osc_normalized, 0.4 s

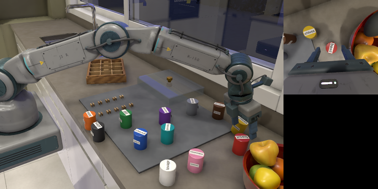R 655 -479 97, 30 -7 -95, -23 -97 0, 72. Base. Camera 12 -847 563, 49 74 -46, 83 -56 0

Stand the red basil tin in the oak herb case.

[-0.001, -0.006, 0.001, 0.005, 0.001, -0.003, -0.26, 0.000, 0.000, 0.000]
